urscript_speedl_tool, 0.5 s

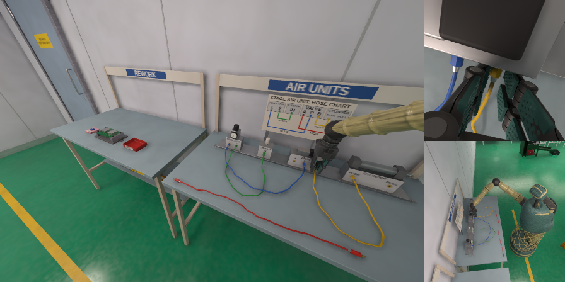R 562 533 564, -1 100 0, 90 1 -44, 20. Base. Camera 600, 0 54 84, 100 0 0

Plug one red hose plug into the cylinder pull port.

speedl(in_tool([-0.003, -0.002, -0.017, 0.00, 0.00, 0.01]), a=5)
rq_move(194)
set_base([0.000, 0.000, 0.000])
